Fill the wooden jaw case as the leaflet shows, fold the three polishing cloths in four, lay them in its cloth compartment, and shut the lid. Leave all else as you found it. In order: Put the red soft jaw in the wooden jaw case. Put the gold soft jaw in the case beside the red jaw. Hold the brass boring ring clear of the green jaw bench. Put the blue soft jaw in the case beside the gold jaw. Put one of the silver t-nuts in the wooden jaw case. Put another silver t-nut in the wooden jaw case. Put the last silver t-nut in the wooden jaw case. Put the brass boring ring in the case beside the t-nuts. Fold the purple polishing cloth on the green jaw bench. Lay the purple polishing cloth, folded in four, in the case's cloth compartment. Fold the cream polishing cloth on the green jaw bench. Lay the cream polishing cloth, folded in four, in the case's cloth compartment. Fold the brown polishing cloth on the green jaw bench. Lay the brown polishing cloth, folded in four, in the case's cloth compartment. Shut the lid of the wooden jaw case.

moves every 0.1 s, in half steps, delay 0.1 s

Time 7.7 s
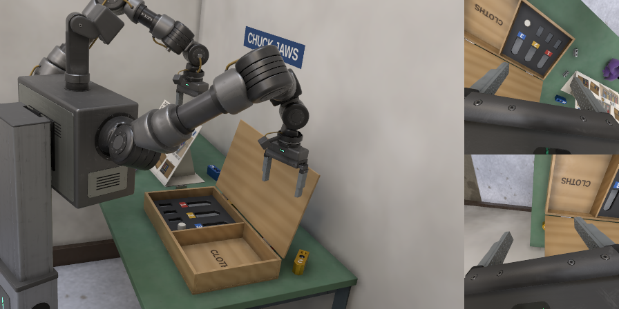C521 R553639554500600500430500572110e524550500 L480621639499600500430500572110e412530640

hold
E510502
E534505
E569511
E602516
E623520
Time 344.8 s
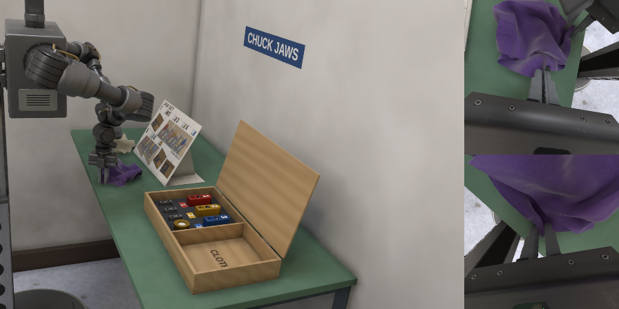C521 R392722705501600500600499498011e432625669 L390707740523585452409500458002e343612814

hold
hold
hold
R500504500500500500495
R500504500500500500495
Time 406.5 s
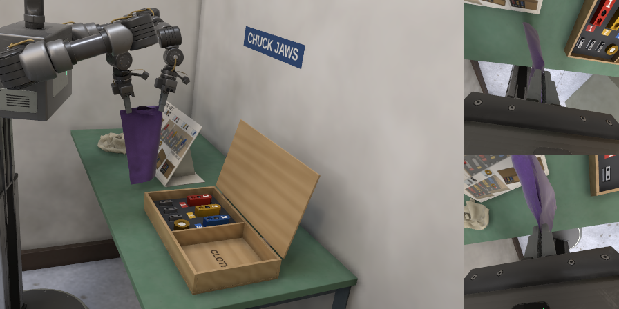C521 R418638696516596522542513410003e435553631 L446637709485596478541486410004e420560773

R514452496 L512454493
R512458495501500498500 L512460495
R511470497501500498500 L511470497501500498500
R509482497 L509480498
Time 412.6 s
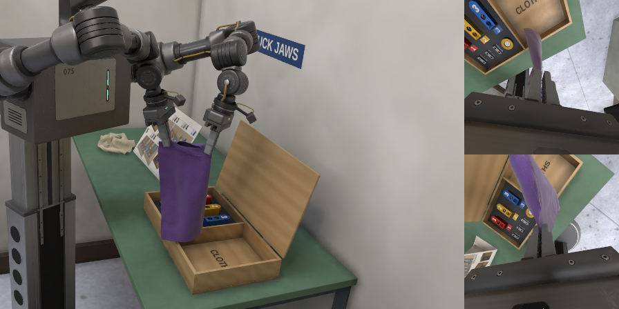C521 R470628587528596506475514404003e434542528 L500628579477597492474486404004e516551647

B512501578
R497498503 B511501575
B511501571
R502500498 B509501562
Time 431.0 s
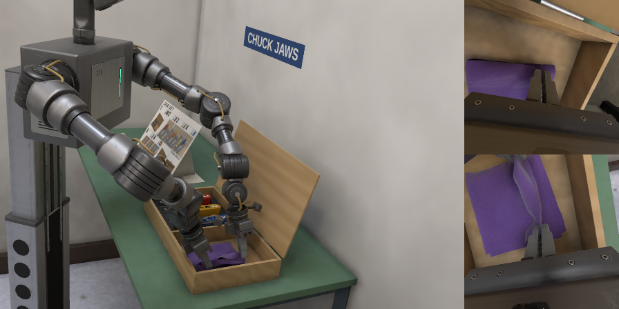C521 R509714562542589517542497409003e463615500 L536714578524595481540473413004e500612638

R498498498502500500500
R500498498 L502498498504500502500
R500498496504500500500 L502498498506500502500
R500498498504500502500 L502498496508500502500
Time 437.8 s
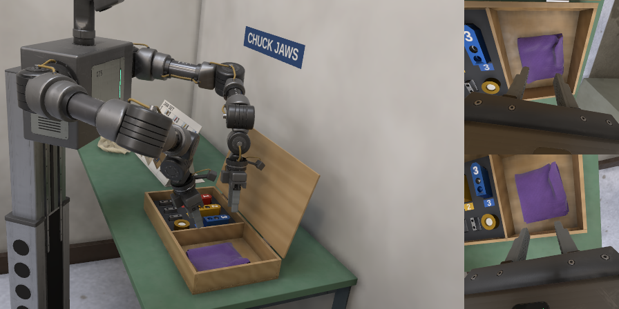C521 R495677564530593523550505414045e465585493 L522677591502599484512484402045e510586659

R484484494492482504500 L479488540504540498500
R482484492492480504500 L481488542504540498500
R482482492492480504500 L479486540504540498500
R482482492492482504500 L481486540502540498500
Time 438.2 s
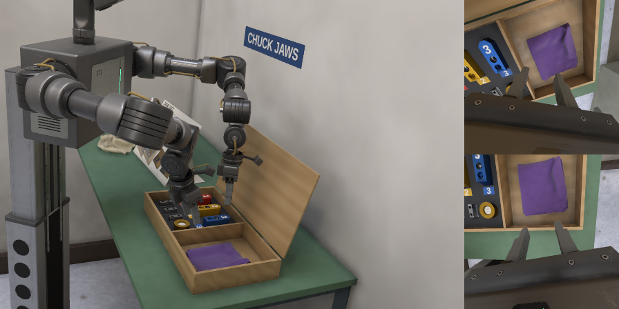C521 R492675563525594522559503419045e465582493 L518675597500599486489486402045e511583663

R482482492492482504500 L479488540502540498500
R482482494492482506500 L481488540504540498500
R482482494492480506500 L481486540504540498500
R482482494492480504500 L481486540504540498500
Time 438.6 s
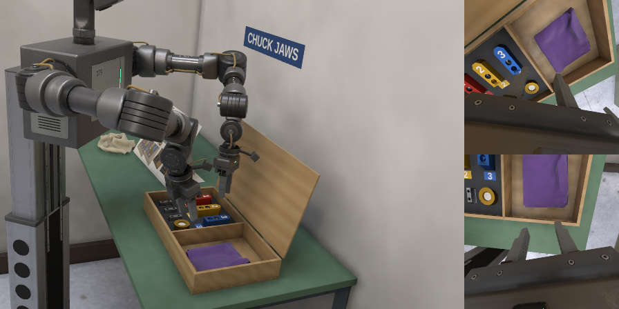C521 R489671561520596520568501427045e464578493 L514673605498599487464488407045e511579670

R482482492492480504500 L479488542502540498500
R482482492492482504500 L481488542504540496500
R484482492492482504500 L481488542504540496500
R482482492490482504500 L481488542504540496500e496474526
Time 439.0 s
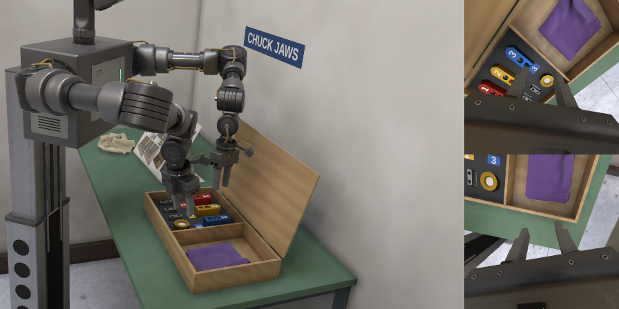C521 R486668560515597517577499436045e465573494 L511670612497599490441490420045e511576675

R484480492492482504500 L479486540502540498500e494474524
R482482492492480506500 L479486540504540498500
R484482492492480506500 L481486540504540498500
R482482492492480504500 L481486540504540498500
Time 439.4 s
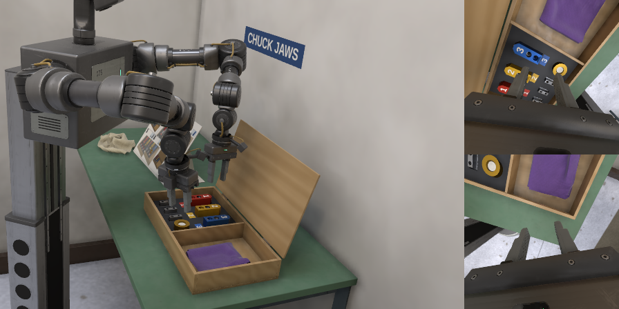C521 R483665558511598513584498445045e464569495 L507668620497600492422493437045e511571680

R482482492492482504500 L481488542504540498500
R482482492492482504500e500470512 L481488542504540498500
R482482492492482504500 L481488542502540498500
R484482492492482504500 L481486540502540498500
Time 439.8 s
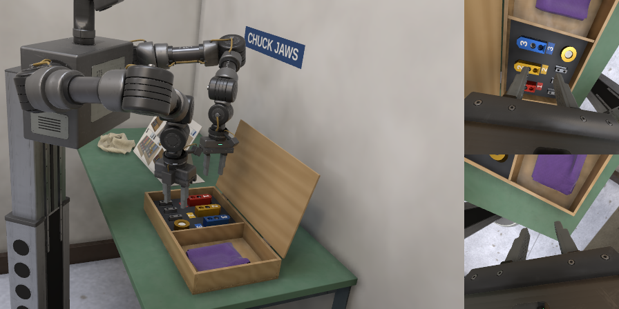C521 R479661557506599509590498456045e465565497 L504666628497600495409495459045e510568685

R482482492492482506500 L481488540502540498500
R484482492492482504500 L481488540504540496500
R484484492492482504500 L481488540504540496500
R488486494492486504500 L481486540504540496500
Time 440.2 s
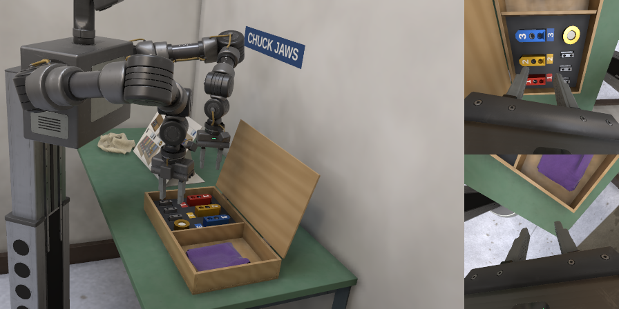C521 R476658556503600505594499467045e464560499 L500663635498600497401497484045e508565691

R488488494494488504500 L481488540504538498500
R492490496496490502500 L483488536504536498500e490480520
R492492496496490502500 L487490532502530498500
R494494496 L490492522502522500500
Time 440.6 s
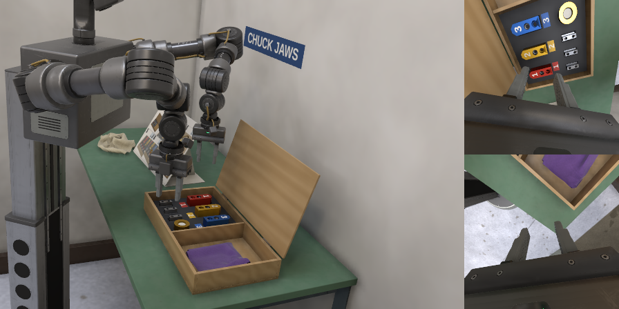C521 R474655555501600501597500476045e464557501 L497661644500600500401500512045e506561697

R496496498498496502500 L492496516502514500500
R498498500 L496498508502508500500
hold
hold
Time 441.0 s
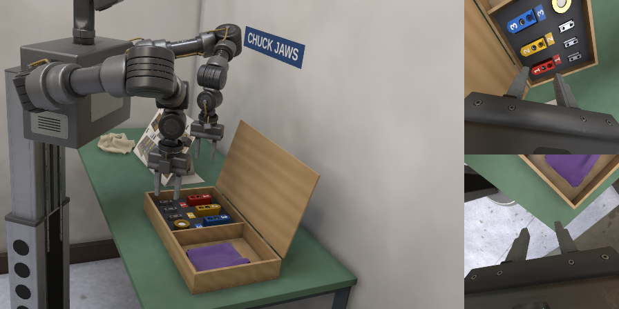C521 R473655554499600500598500479045e465556501 L495660646500600500402500521045e505561698

hold
B500500497
B498500488
B496500473
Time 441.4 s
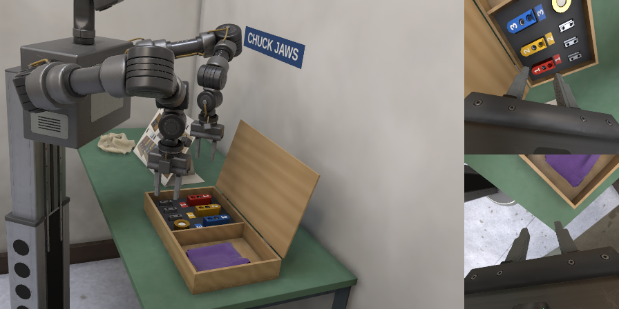C521 R472655553499600500597501478045e463556501 L496660646500600500402500522045e506561697

L498498496 B494500458
R496500494 B492500444
L497498492500502500500 B490501435
B489501427
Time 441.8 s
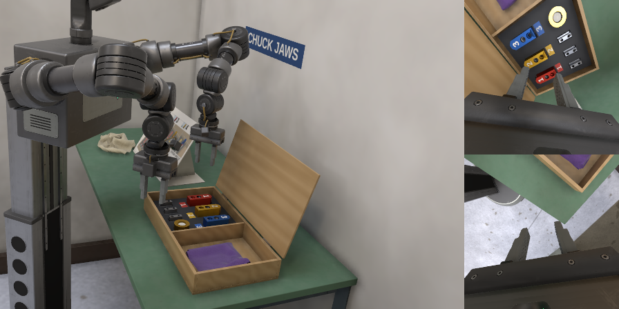C521 R462655544499600500594501466045e450556494 L496660633500600500406500533045e511560686

R496498499 B488501422
B488501420
B488501421
L498498501 B489501426
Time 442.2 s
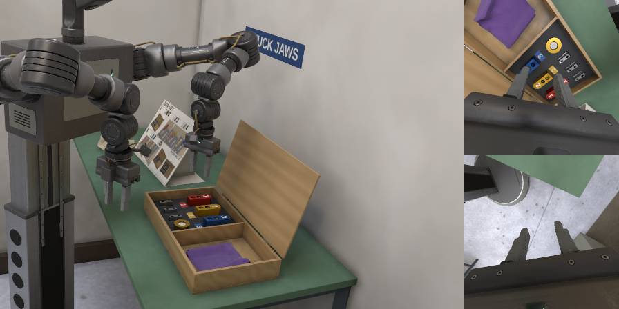C521 R440655530499600500585501447045e418556484 L492660609500600500416500554045e519561658

B490501433
R501500502 B491501442
B493500454
R505500504 B495500468
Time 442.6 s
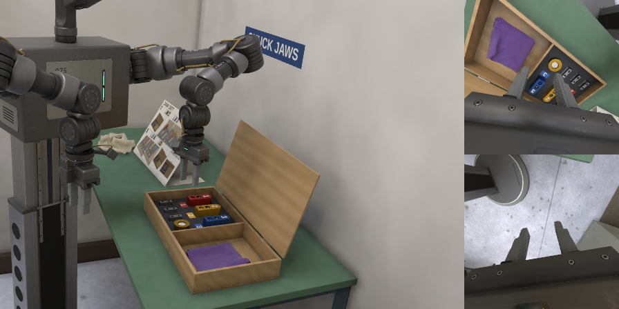C521 R419655523500600500573500432045e387556482 L485660591500600500427500568045e521561633

L503502505 B498500483
B496500494
B486500500
B471500501
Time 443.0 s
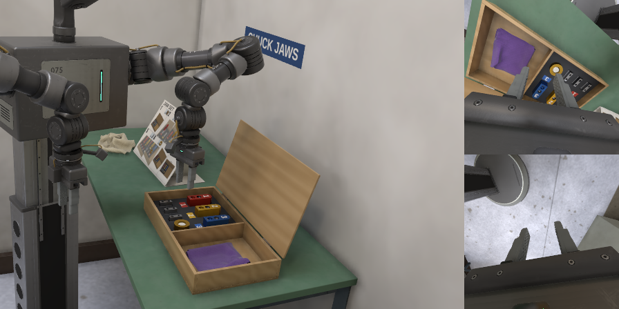C521 R414655522499600501570501429045e377556484 L483660588500600501430500572045e519561626

B457500501
B446500500
B439500500
L491494508 B437500500
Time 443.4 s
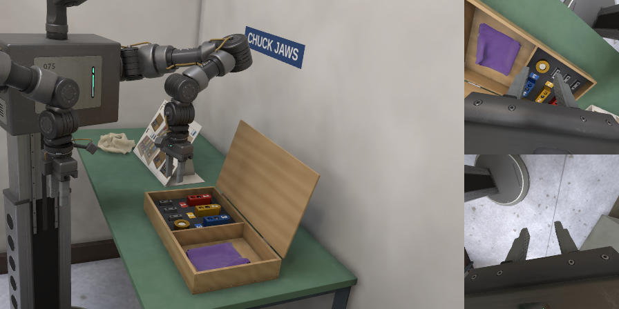C521 R402655535499600501570501429045e368556494 L471660600500600501430499571045e510561637

B440500500
R508504494 B445500500
B457500500
B471500500
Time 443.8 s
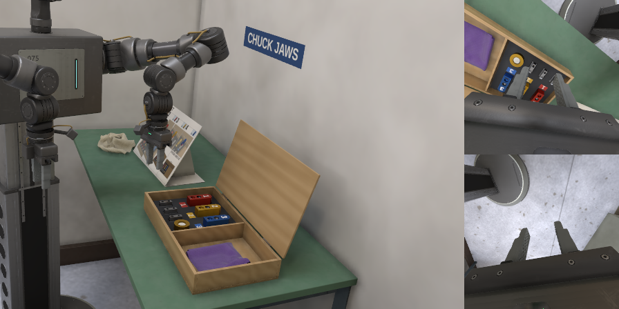C521 R385655553500600500570500429045e351556512 L454660618500600500430500571045e493561654

B486500500
B496500504
B500500511
B499500520
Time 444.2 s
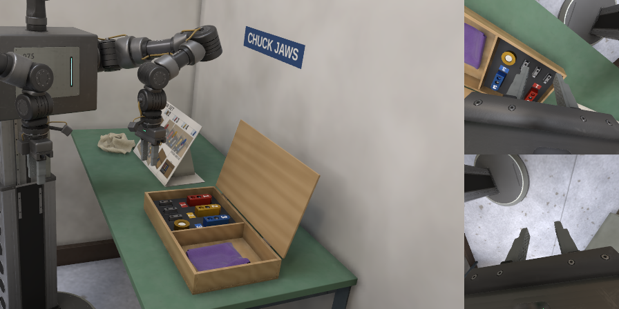C521 R381655557500600500571500429045e346556517 L450659623500600500430500571045e487561660

L502500503500498500500 B499500529
R498496508 B498500538
B497500546
L500500504 B496500552
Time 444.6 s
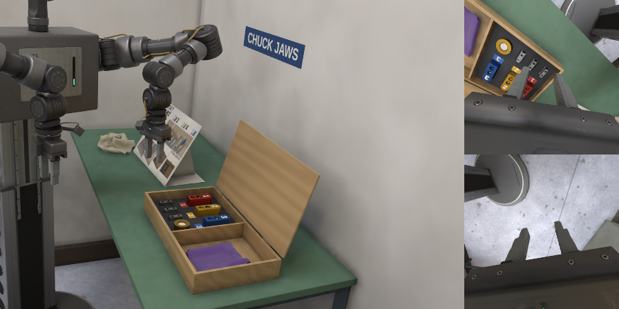C521 R390655561499600500577501436045e356556518 L452660633500600500423500564045e486561671

B496500560
B495500566
R503500501 B495500572
B495500575
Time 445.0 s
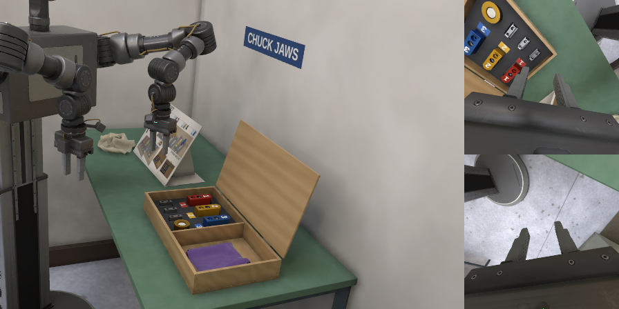C521 R407655574499600500588501452045e383556526 L454660656500600500412500548045e478561704

B495500581
L499500502 B494500584
B494500586
R500500500500498500500 B494500587
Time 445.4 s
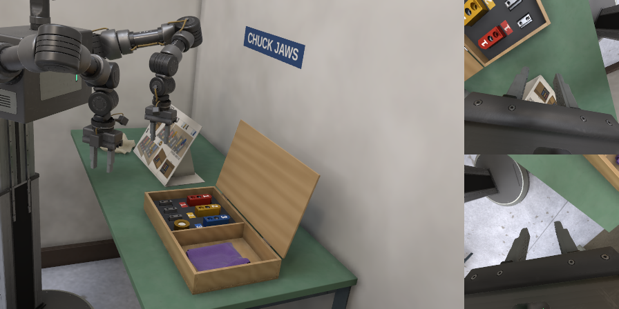C521 R422655593499600500597501474045e411556541 L449660685500600500403500526045e461561736

B494500588
B493500589
B493500587
B494500585
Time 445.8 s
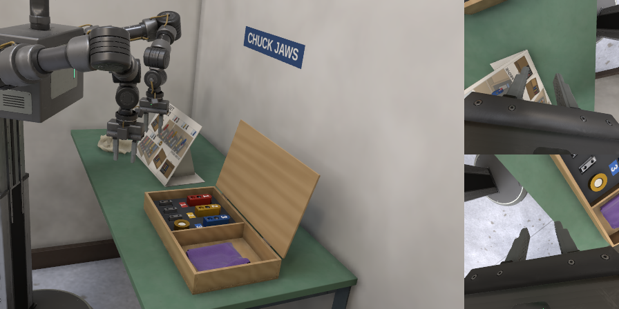C521 R433655617499600500600501499045e435556563 L436660712500600500400500501045e436561765

B495500583
R499500498 B495500580
B494500575
B495500568
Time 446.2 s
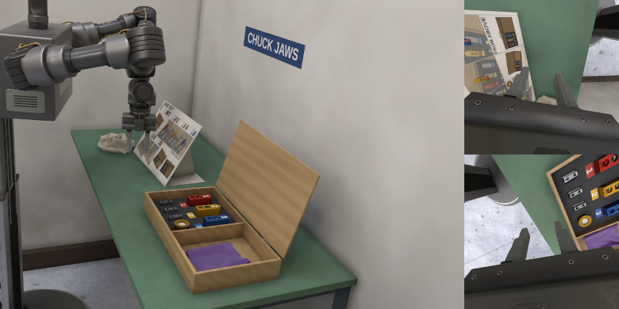C521 R438655637499600499598501519045e449556582 L422660731500600500402500481045e414561781

B495500563
R499498497 B496500556
B496500550
L502498497 B497500542
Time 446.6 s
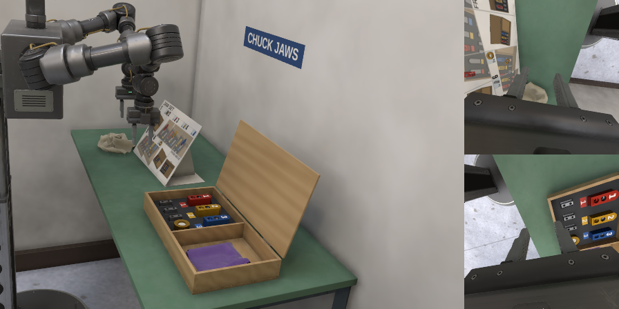C521 R438655655500600499593501536045e459556604 L406660745500600500407500464045e389561793

B497500533
B498500525
R500500497 L501500498 B499500516
R501500496501502498500 L502500497
